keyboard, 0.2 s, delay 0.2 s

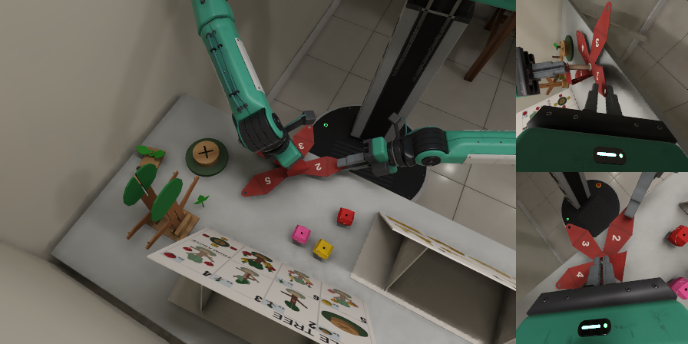R 98 795 457, 43 87 26, 51 0 -86, 5. L 230 833 444, -82 57 7, 57 82 -5, 15. Base. Camera 888, 1 89 45, 100 -1 0

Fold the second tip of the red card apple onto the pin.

R> x4 L> a20 r19 w2 j1
